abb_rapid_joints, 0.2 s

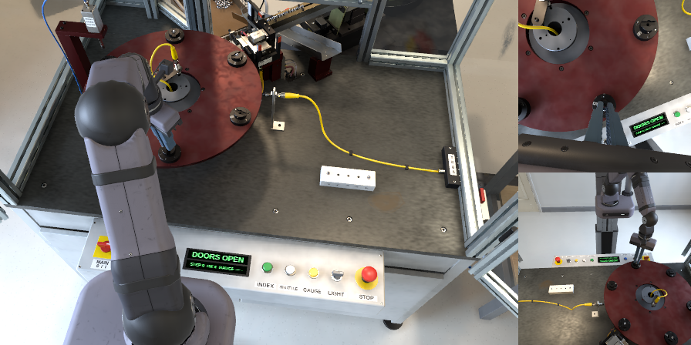R joints -19 35 97 -8 44 54, 513 128 999, 11 -6 -99, -50 -87 0, 8. Torso joints 905. Camera -92 -160 1907, 52 5 -85, 12 -99 1
MoveAbsJ [-18.8,34.7,96.8,-7.6,44.1,54.1], vmax, fine, tool0;
g_MoveTo 7.7;
Set_torso [905.0];

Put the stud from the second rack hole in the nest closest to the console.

MoveAbsJ [-18.8,34.9,96.9,-7.7,43.8,54.2], vmax, fine, tool0;
g_MoveTo 5.9;
